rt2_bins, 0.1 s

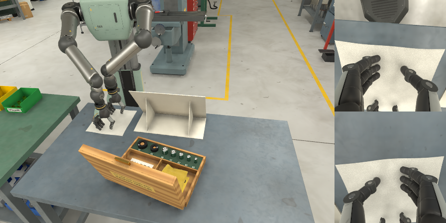R 581 -3 22, -1 -2 -100, -19 -98 2, 44, tips 0 -32 145, 23 31 147, 0 30 147, -23 31 147. L 429 31 24, -1 -2 -100, 19 98 -2, 46, tips 0 33 145, 23 -31 146, 0 -31 146, -23 -31 146. Base. Camera 1614 489 919, -79 -8 -61, -5 100 -7

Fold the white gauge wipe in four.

0 128 128 126 128 128 128 165 128 128 128 128 128 128 128 128 128 128 128 128 128 128 126 128 128 128 162 128 128 128 128 128 128 128 128 128 128 128 128 128 128 128
